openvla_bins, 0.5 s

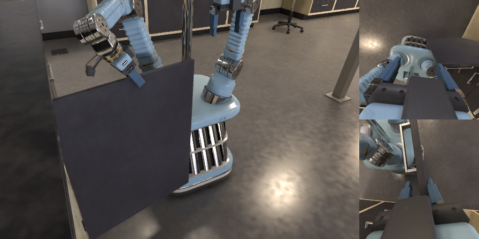R -147 -136 879, 41 49 77, 63 46 -63, 42. L 163 -315 921, -1 82 58, -90 24 -36, 94. Camera 1203, 1 -82 -58

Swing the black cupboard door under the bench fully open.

131 131 125 127 130 129 153 129 129 128 128 128 128 255
